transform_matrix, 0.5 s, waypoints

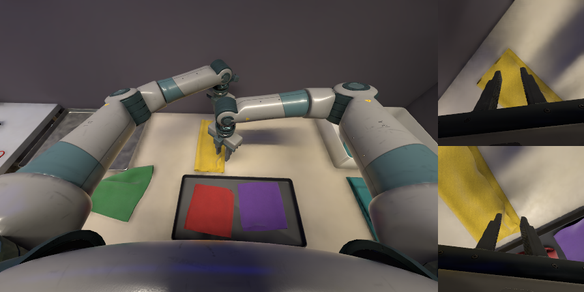R 488 -4 66, 1 2 -100, -64 -77 -2, 40. L 706 12 75, 8 -1 -100, -64 -77 -5, 41. Base. Camera 129 2 660, 56 2 -83, 3 -100 0
right matrix: 0.767 -0.641 0.010 0.488 -0.641 -0.767 0.023 -0.004 -0.007 -0.025 -1.000 0.066; gripper: 0.040
left matrix: 0.765 -0.639 0.080 0.706 -0.641 -0.768 -0.007 0.012 0.066 -0.046 -0.997 0.075; gripper: 0.041
base: 0.000 0.000 0.000

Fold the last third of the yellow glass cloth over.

right matrix: 0.462 -0.887 0.005 0.493 -0.887 -0.461 0.011 0.002 -0.008 -0.010 -1.000 0.064; gripper: 0.044
left matrix: 0.463 -0.886 0.038 0.705 -0.886 -0.464 -0.013 0.031 0.029 -0.027 -0.999 0.078; gripper: 0.046
base: 0.000 0.000 0.001
